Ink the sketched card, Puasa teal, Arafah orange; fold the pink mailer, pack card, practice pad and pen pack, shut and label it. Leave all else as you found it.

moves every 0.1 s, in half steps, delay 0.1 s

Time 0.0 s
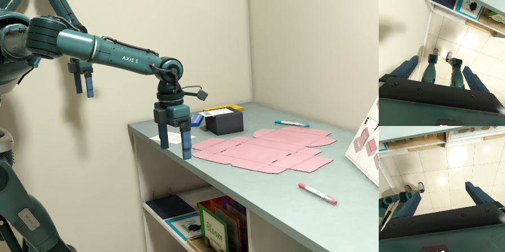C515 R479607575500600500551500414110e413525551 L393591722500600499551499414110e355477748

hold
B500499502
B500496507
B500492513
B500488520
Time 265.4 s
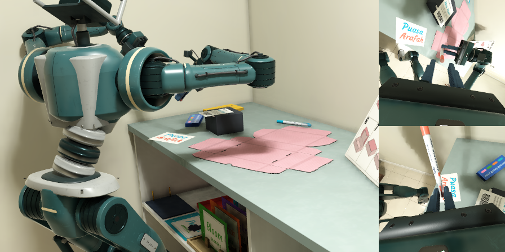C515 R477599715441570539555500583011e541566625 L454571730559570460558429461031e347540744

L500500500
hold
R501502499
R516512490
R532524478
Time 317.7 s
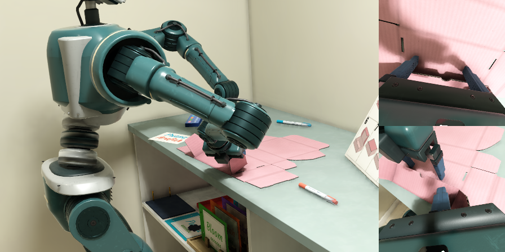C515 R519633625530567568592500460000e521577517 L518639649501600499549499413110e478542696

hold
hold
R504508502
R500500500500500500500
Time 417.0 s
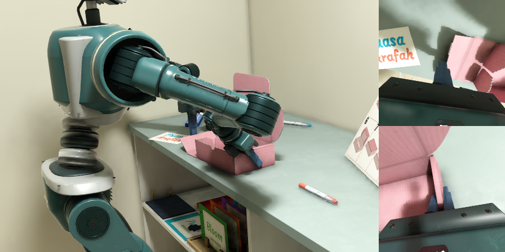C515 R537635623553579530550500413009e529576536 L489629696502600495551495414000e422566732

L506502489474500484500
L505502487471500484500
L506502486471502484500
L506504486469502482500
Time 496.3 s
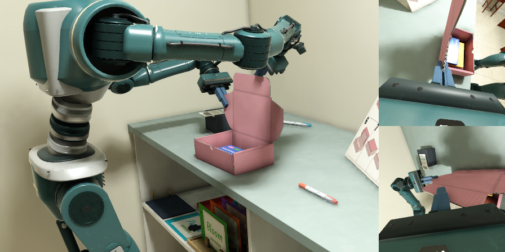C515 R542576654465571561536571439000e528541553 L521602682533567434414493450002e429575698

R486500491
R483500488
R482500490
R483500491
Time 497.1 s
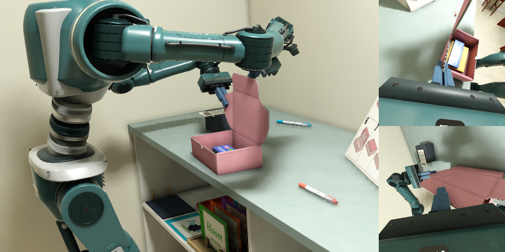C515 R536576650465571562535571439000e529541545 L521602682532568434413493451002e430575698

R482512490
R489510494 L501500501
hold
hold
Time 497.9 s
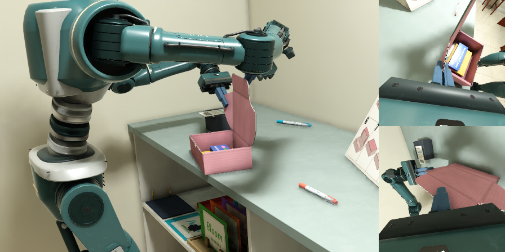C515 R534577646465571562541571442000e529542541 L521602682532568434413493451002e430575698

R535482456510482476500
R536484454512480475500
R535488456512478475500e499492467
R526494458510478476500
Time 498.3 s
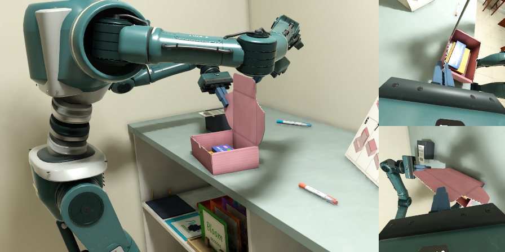C515 R542574636469571563561566456000e529541533 L521602682533568434414493450002e430575698

R519500459512478475530
R514508462512480475500
R508512465512480475500
R502518468512478475500
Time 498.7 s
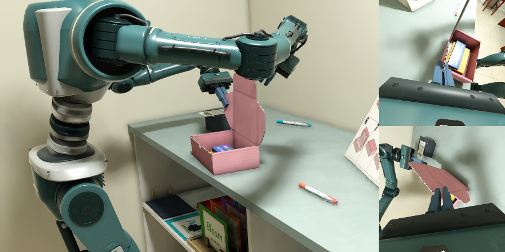C515 R545575628473571565579555473016e527543524 L521602682533568434414493450002e430575698

R499522467510478476500
R496526470510480476500
R494530473512480475500
R491530473512478475500
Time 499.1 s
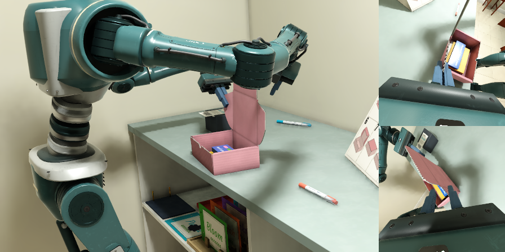C515 R544581621476570567591540491030e525546517 L521602682533568434414493450002e430575698

R491530473512478475500
R492530474512480475500
R492528474512480475500
R491528473512478475500e484506468
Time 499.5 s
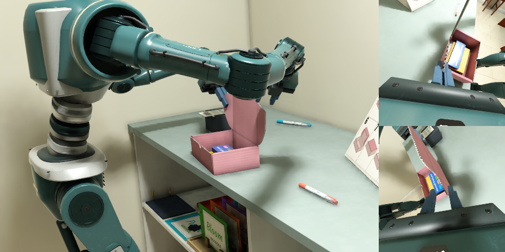C515 R542587616478569569597522509030e521550510 L521602682533568434414493450002e430575698

R491528473512478478500
R493524479510484482500
R496518484506488486500
R497508491
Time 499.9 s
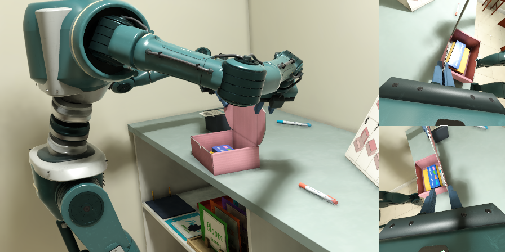C515 R540592611479567571597506523030e518551504 L521602682533568434414493450002e430575698

R499502499501498499500
R500500500
hold
hold
R504504504500498500500
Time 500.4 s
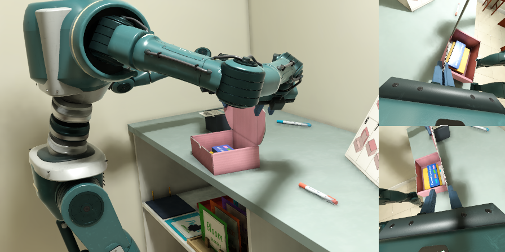C515 R540592610479566572597505524030e517551504 L521602682533568434414493450002e430575698

R507508510500494500492
R508512517500492500500
R509516521500492500500
R502520526500494500500
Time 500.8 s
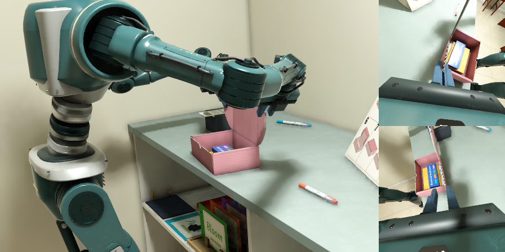C515 R542594613475566571596505528022e519554509 L521602682533568434414493450002e430575698

R497522525
R492524524
R492524524
R494520520
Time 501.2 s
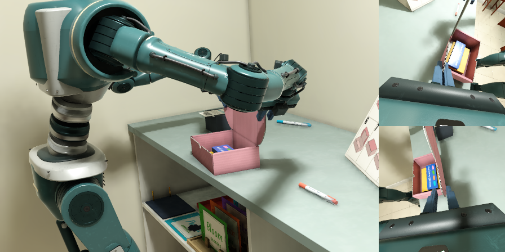C515 R541599619474566570595505530022e520557514 L521602682533568434414493450002e430575698

R495512513
R497506506
hold
hold
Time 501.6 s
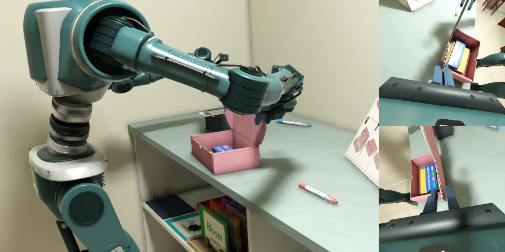C515 R540602621474566570595505530022e520558515 L521602682533568434414493450002e430575698

R500500500500500500478
hold
hold
hold
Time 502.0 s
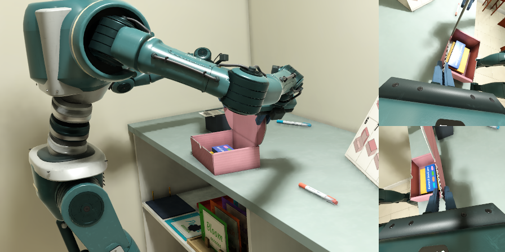C515 R540602621474566570595505530005e520558515 L521602682533568434414493450002e430575698

hold
hold
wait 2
R500500500500504500500 L499500499500494500500
R500498500499512499500 L496498496501486499500
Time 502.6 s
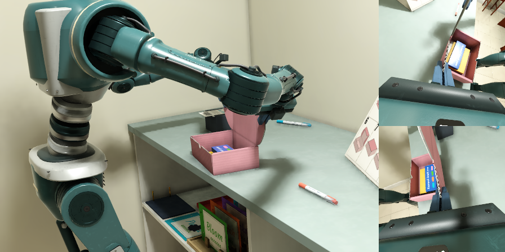C515 R540602621474566570595505529002e520558515 L521602682533568434414493450002e429575698

R500498500499518499500 L494498494503478500500
R500498500497522500500 L494500494503474500500
R501500501497524500500e502484484 L496500496503472500500
R500500503499526499500 L496500496503470500500
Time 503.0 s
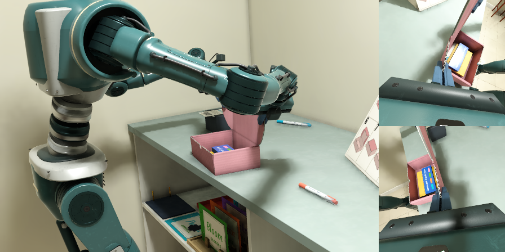C515 R540602621485567573599505515002e520556511 L520602681544568442424494436002e421579699

R500500503497526497500 L494500494503470500500
R500500503499526499500 L493500493503472500500
R501502501499526499500 L493500493503472500500
R500502503499524499500 L496500493503472500500
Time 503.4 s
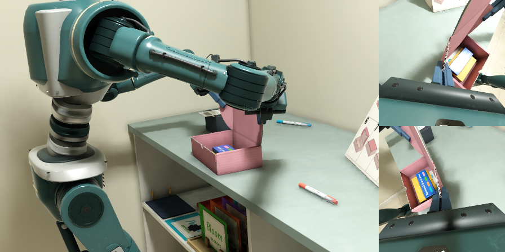C515 R540602621500567574600504496002e519554509 L518602680556569454440495420002e412582699

R500502503499526499500 L496500493503472500500
R500502503497526497500 L496500493501472499500
R501502504497526497500 L496502493501472499500
R501502504499526499500 L496502493503472500500
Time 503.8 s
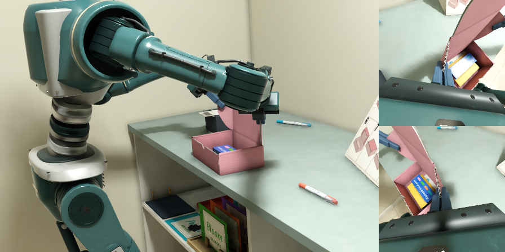C515 R540602622515568572597503477002e519556509 L517602679565569468459497409002e407584697

R501502504499524499500 L496500493503472500500
R501502504499526499500 L496502490501472499500
R500502506500526497500 L497502491501472499500
R500502506500526497500 L497500491501472499500
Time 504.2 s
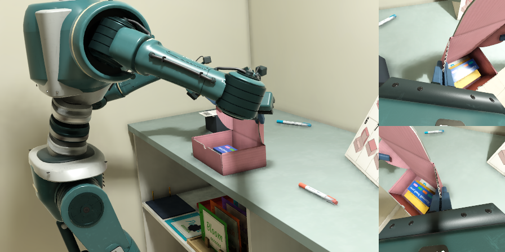C515 R540602623530567568591501458002e517561511 L516602677571568484481498402002e405588693

R500502506500526497500 L497500491501472499500
R500502506500524497500 L499502490503472497500
R501502507500524497500 L500502492503472497500
R501502507500526497500 L500502492501472499500
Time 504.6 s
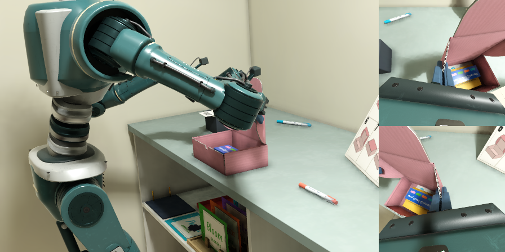C515 R540602624544566561581500442002e516567516 L516602675574567501503499400002e406594686

R498502507503526497500 L500502492502472496500
R498502507503524497500e495520530 L499502490502472496500
R501502507501524499500 L499500490500472497500
R503502509503524497500 L500502492500472497500
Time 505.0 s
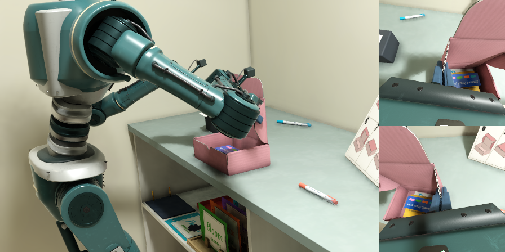C515 R540602626556564552568499427002e515572523 L515602674574565519525500403002e408599676

R500504508503524497500 L500502492502472496500
R500504508503524497500 L500502492502472496500
R501504507503524497500 L502502490502472496500
R501504507503524497500 L502502490502474496500
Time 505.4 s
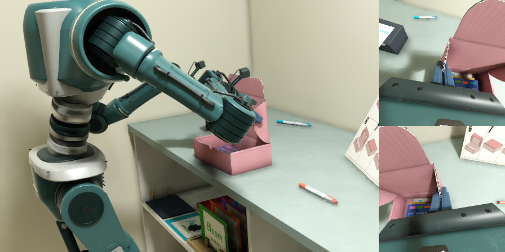C515 R540602627567562542553500415002e513578531 L515602672570563535546499411002e412603666

R503504506503520497500 L502502493502478496500
R501502504501514499500 L502500496500484497500
hold
R500502500500502500500 L500500500500498500500
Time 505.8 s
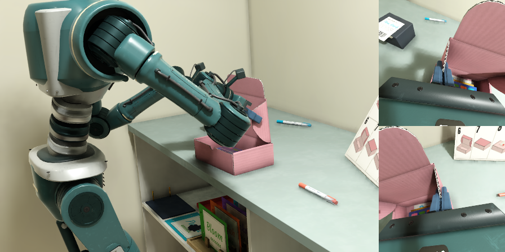C515 R540602628573560534541501409002e511580536 L515603670565561546559498419002e414604660

hold
hold
R499504499503500494500 L497502497503500494500
R496506496504500490500 L493504496507500490500
R490508493509500486500e492506483 L489508494509500486500
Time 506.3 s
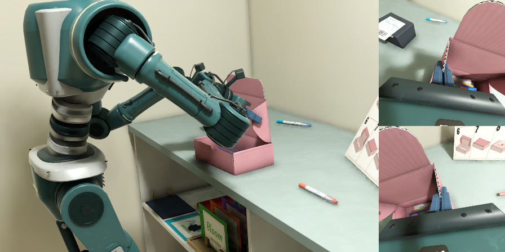C515 R539603628574557535541501409002e510581535 L515603670567558547559498419002e412604660

R489510491510500482500e489508480 L486510494510502482500
R489512491510500479500e486514480 L485510493513502479500
R489514491510500479500 L486512494513500479500
R489514491510500479500 L489512494512500480500
